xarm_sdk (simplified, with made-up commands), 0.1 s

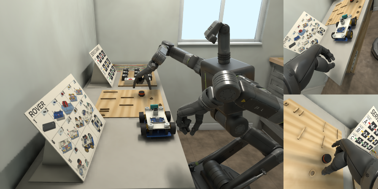R 465 -247 75, 0 1 -100, 91 -41 0, 67, tips 15 -9 124, 15 102 124, 6 44 74, -10 40 66, -21 39 59. L 430 432 152, 0 0 -100, -64 77 0, 5, tips 15 -36 124, 24 -56 125, 6 -57 125, -10 -40 66, -21 -39 59. Base. Camera 720 1029 551, -18 -91 -38, -98 20 0
right.set_servo_cartesian([464.9, -247.4, 75.4, -179.7, -0.5, 65.7])
right.set_gripper_position(589)
right.move_thumb(14.8, -8.6, 124.1)
right.move_index(14.7, 102.1, 124.5)
right.move_middle(6.3, 43.8, 73.9)
right.move_ring(-10.3, 40.5, 66.3)
right.move_little(-21.1, 39.5, 59.5)
left.set_servo_cartesian([429.9, 431.6, 151.9, 179.8, -0.2, -140.1])
left.set_gripper_position(47)
left.move_thumb(14.9, -36.5, 124.3)
left.move_index(24.0, -56.2, 124.9)
left.move_middle(6.0, -57.4, 125.1)
left.move_ring(-9.6, -40.4, 65.9)
left.move_little(-21.4, -38.9, 59.4)
base.move(0.0, 0.0, 0.0)

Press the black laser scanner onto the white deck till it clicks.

right.set_servo_cartesian([464.4, -262.9, 68.5, -179.9, -0.2, 65.1])
right.set_gripper_position(591)
right.move_thumb(14.9, -8.9, 123.6)
right.move_index(14.8, 102.1, 124.4)
right.move_middle(6.3, 43.8, 74.0)
right.move_little(-20.8, 39.5, 59.6)
left.set_servo_cartesian([429.5, 431.0, 152.0, 179.8, -0.2, -140.1])
left.move_thumb(15.0, -36.5, 124.3)
left.move_middle(6.0, -57.4, 125.0)
left.move_ring(-10.5, -39.8, 66.4)
left.move_little(-21.2, -38.9, 59.3)
base.move(0.1, 0.0, 0.0)
